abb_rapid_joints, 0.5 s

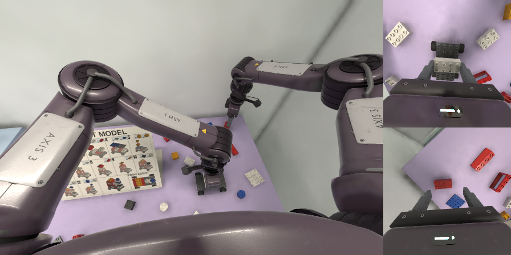R joints 98 32 -122 68 -67 17 67, 588 -271 102, -1 0 -100, -87 49 1, 80. L joints 97 -11 -116 100 -62 2 111, 305 -98 72, 0 0 -100, 100 1 0, 63. Torso joints 723. Base. Camera 132 -11 665, 60 -7 -80, -12 -99 0
T_ROB_R: MoveAbsJ [98.1,32.1,-122.1,67.9,-66.7,16.8,66.8], vmax, fine, tool0;
T_ROB_R: g_MoveTo 80.0;
T_ROB_L: MoveAbsJ [97.4,-11.1,-116.1,100.3,-61.5,2.1,111.1], vmax, fine, tool0;
T_ROB_L: g_MoveTo 62.6;
Set_torso [722.8];
Set_base [0.0,0.0,0.0];

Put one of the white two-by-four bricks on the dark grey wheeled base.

T_ROB_R: MoveAbsJ [91.7,26.8,-125.1,58.2,-60.4,18.6,65.4], vmax, fine, tool0;
T_ROB_L: MoveAbsJ [96.9,-11.2,-116.6,100.2,-61.2,1.6,111.1], vmax, fine, tool0;
T_ROB_L: g_MoveTo 50.0;
Set_torso [723.7];
Set_base [-0.1,0.0,0.0];
